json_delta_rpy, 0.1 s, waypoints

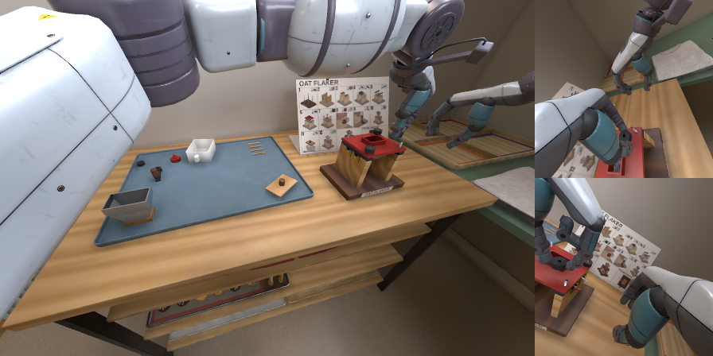R 704 -591 166, 11 5 -99, 99 11 11, 45, tips 22 25 153, 29 90 155, 6 91 154. L 693 -424 197, -1 1 -100, -57 82 1, 9, tips 22 -37 153, 23 -78 154, 9 -56 78. Camera 263 -10 403, 78 -8 -62, -11 -99 0

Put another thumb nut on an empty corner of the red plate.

{"right": {"position": {"x": 0.2, "y": 1.1, "z": 0.5}, "thumb": {"thumb_x": 0.1, "thumb_y": -0.7, "thumb_z": 0.1}}, "left": {"position": {"x": 2.4, "y": -15.4, "z": -5.8}, "rotation": {"roll": -0.4, "pitch": -0.4, "yaw": 0.3}, "grip": 0.00, "thumb": {"thumb_x": 1.2, "thumb_y": -8.8, "thumb_z": -2.1}, "index": {"index_x": 0.9, "index_y": 8.0, "index_z": -2.4}, "middle": {"middle_x": 0.0, "middle_y": 0.0, "middle_z": -0.1}}}
